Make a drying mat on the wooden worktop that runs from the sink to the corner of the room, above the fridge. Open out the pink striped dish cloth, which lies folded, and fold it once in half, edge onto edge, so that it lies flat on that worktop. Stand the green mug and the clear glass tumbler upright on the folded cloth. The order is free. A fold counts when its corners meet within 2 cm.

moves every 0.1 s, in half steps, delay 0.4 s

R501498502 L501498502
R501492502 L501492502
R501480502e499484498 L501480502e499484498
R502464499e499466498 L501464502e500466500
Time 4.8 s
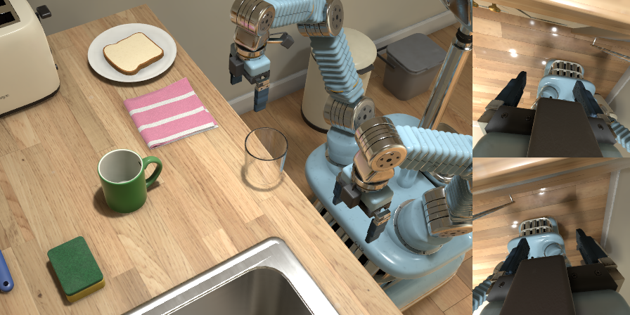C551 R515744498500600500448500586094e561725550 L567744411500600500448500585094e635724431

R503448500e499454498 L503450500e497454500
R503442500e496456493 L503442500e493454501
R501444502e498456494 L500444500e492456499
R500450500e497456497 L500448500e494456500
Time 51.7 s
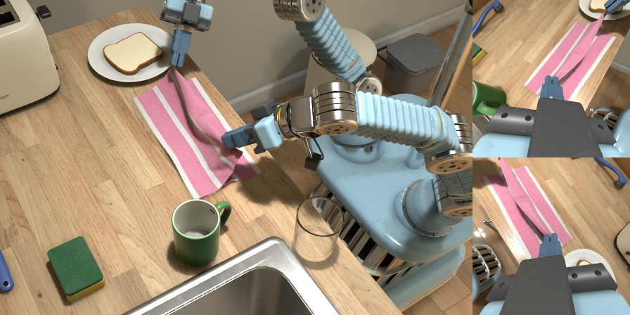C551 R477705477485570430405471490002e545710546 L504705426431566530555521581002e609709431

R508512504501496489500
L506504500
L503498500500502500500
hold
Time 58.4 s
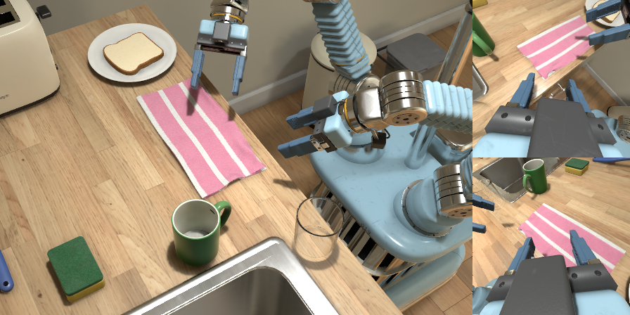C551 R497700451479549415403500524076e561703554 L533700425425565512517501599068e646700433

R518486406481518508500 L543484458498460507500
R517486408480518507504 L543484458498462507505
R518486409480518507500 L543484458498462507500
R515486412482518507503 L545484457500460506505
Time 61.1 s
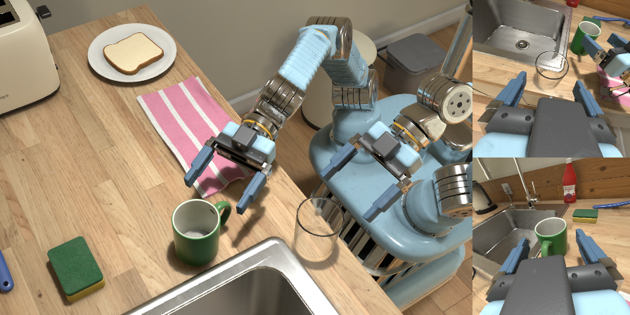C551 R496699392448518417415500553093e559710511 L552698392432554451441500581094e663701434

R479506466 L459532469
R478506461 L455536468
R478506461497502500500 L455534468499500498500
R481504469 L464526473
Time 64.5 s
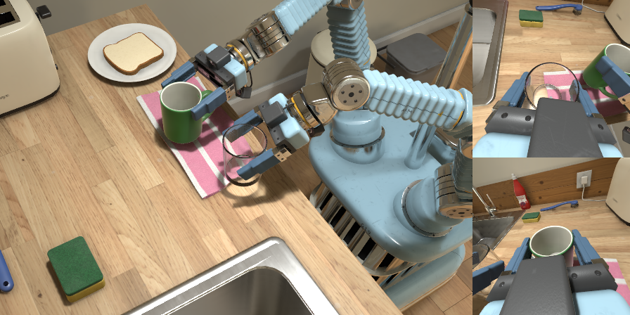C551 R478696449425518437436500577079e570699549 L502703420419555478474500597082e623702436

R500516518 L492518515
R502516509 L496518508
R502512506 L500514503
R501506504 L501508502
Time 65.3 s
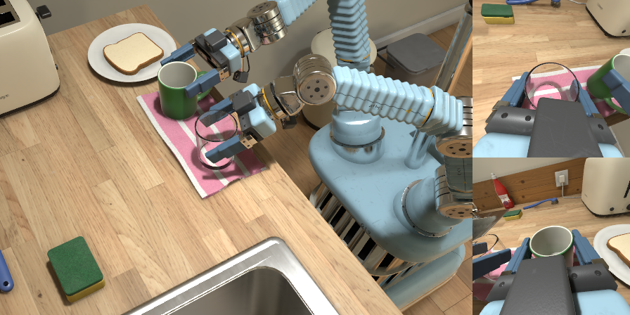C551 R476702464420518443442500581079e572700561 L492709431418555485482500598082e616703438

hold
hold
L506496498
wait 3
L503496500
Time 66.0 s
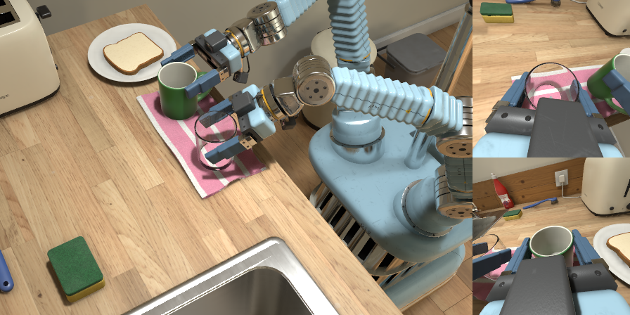C551 R476702465420518443442500581079e572700561 L492709431418555485482500598082e616703438

R503498500500500500515 L503498500500500500512
hold
hold
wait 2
R509494505 L508492501
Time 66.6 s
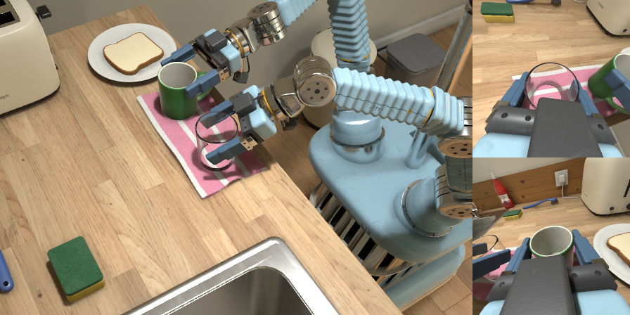C551 R476702465420518443442500581091e572700561 L492709431418555485482500598090e617703438

R517492511 L520484502
R534486521 L536472506
R544484528 L550462510
R551480536 L557456512
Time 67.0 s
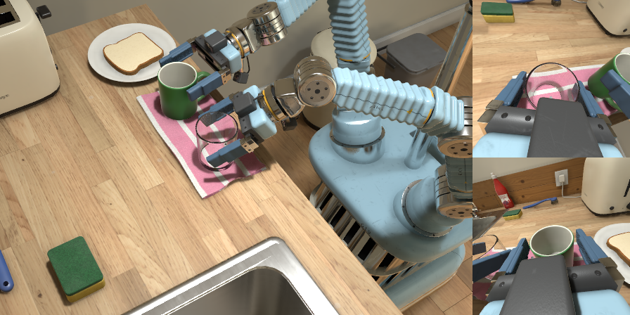C551 R476702465420518443442500581094e572700562 L493709431418555485482500598094e617703438

R553482539 L560454512
R556480539 L561454511
R559476539 L567454512
R560472541 L576456512
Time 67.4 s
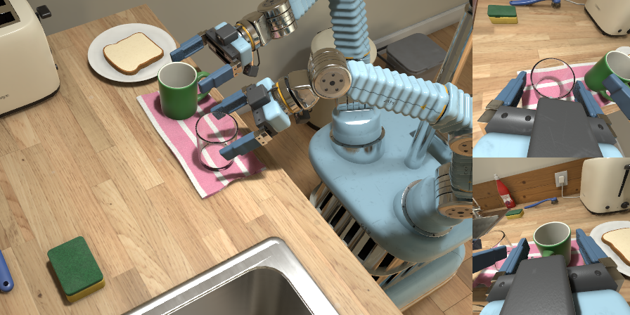C551 R485699471420518443442500581094e573702570 L503702433418555485482500598094e624701438

R563468544 L583458514
R562466542 L584460516
R558466541 L577464514
R544474531 L560472510
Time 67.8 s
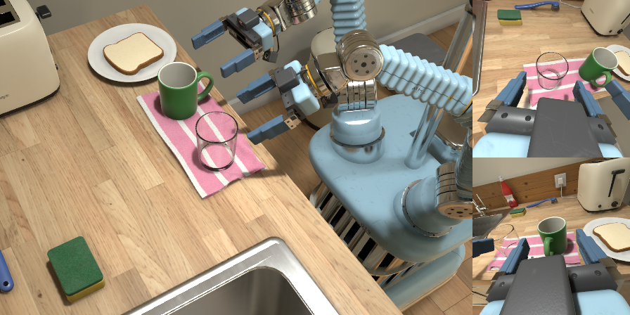C551 R496695479420518443442500581094e575706581 L516694435418555485482500598094e634699438

R531482521 L542480507
R516490510 L521490503500500500500
hold
hold
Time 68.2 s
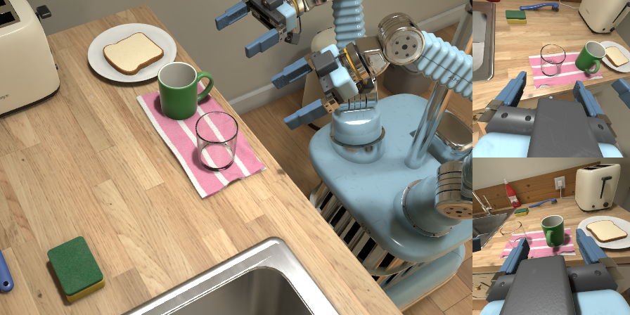C551 R506690486420518443442500581094e577710589 L529688437417555485482500598094e644699437

hold
hold
hold
R503496497
hold
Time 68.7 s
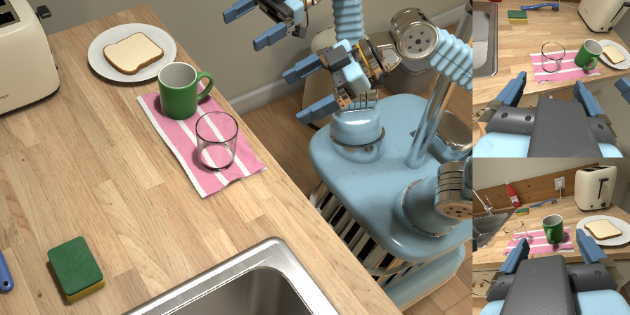C551 R508689487420518443442500581094e577710590 L532687438418555485482500598094e646699437

hold
hold
hold
hold
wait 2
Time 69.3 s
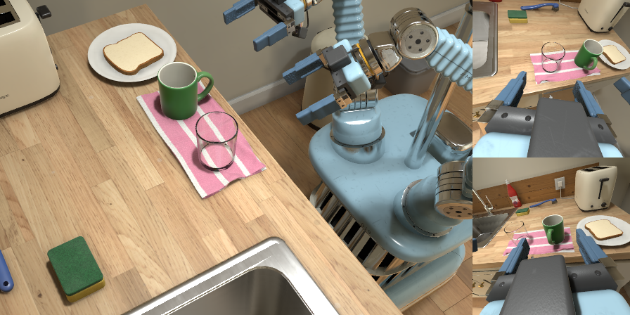C551 R508689487420518443442500581094e577710590 L532687438418555485482500598094e646699437

hold
hold
hold
hold
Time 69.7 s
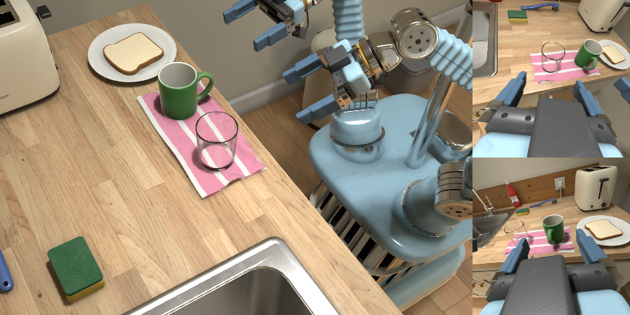C551 R508689487420518443442500581094e577710590 L532687438418555485482500598094e646699437

hold
hold
hold
hold
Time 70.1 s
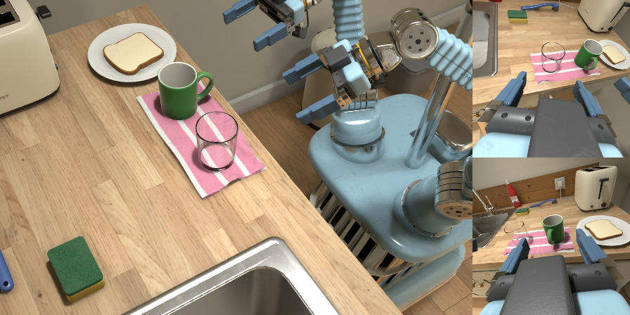C551 R508689487420518443442500581094e577710590 L532687438418555485482500598094e646699437

done
